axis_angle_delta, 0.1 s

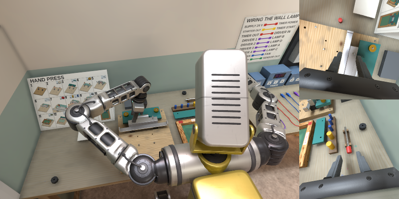R 580 -271 48, 0 74 -67, 100 0 0, 40. L 399 227 128, 0 27 -96, 100 -1 0, 40. Base. Camera -216 229 814, 72 -10 -68, -17 -99 -3

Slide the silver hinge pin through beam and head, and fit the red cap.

right position: 0.0 0.0 0.0; rotation: -0.86 -0.23 -0.46 0.2
left position: -2.2 3.2 0.0; rotation: 1.00 0.01 0.00 8.6; gripper: 3.8
base: 0.0 0.0 0.0
